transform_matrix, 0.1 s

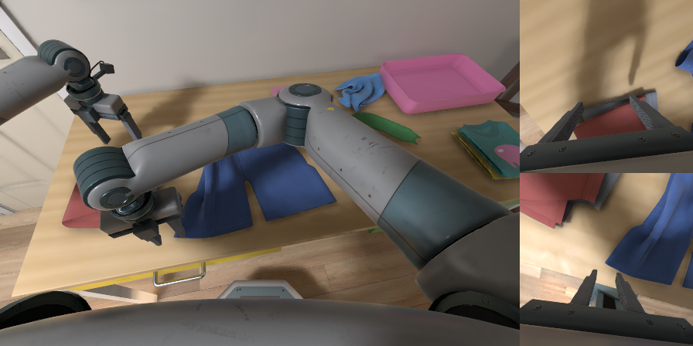R 292 215 826, 0 0 -100, 33 -94 0, 44. L 591 425 814, -2 0 -100, -17 -98 0, 109. Base. Head 0 57. Camera 125 4 1357, 54 0 -84, 0 -100 0
right matrix: 0.943 0.332 0.002 0.292 0.332 -0.943 0.004 0.215 0.003 -0.003 -1.000 0.826; gripper: 0.044
left matrix: 0.985 -0.173 -0.016 0.591 -0.173 -0.985 0.003 0.425 -0.017 0.000 -1.000 0.814; gripper: 0.109
base: 0.000 0.000 0.000
head: 0.001 0.994

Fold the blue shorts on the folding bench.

right matrix: 0.943 0.332 0.002 0.292 0.332 -0.943 0.004 0.214 0.003 -0.003 -1.000 0.826
left matrix: 1.000 0.018 -0.010 0.602 0.018 -1.000 0.008 0.440 -0.010 -0.008 -1.000 0.812
